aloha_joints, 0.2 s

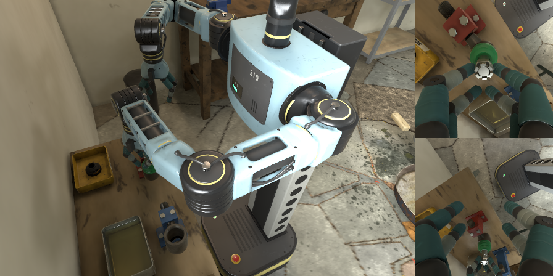R joints 88 78 -76 143 -81 97 95, 309 -238 226, 0 0 -100, -87 50 1, 56, tips 19 -36 131, 19 36 131, -19 37 131, -19 -36 131. L joints 87 10 -91 90 -93 89 -141, 424 -43 154, 0 0 -100, -75 66 0, 20, tips 19 18 131, 19 -18 131, -19 -10 129, -19 10 129. Torso joints 731. Base. Camera 457 494 778, -28 -63 -72, -91 41 0
[1.512, 0.166, -1.580, 1.573, -1.627, 1.551, -2.454, 0.18, 0.019, 0.018, 0.131, 0.019, -0.018, 0.131, -0.019, -0.010, 0.129, -0.019, 0.010, 0.129, 1.530, 1.364, -1.326, 2.488, -1.410, 1.698, 1.653, 0.50, 0.019, -0.036, 0.131, 0.019, 0.036, 0.131, -0.019, 0.037, 0.131, -0.019, -0.036, 0.131, 0.731, 0.000, 0.000, 0.000]

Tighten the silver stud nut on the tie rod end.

[1.512, 0.164, -1.581, 1.572, -1.628, 1.552, -2.456, 0.18, 0.019, 0.019, 0.131, 0.019, -0.019, 0.131, -0.019, -0.012, 0.130, -0.019, 0.012, 0.130, 1.530, 1.365, -1.326, 2.488, -1.410, 1.698, 1.652, 0.50, 0.019, -0.036, 0.131, 0.019, 0.036, 0.131, -0.019, 0.036, 0.131, -0.019, -0.036, 0.131, 0.731, 0.000, 0.000, 0.000]
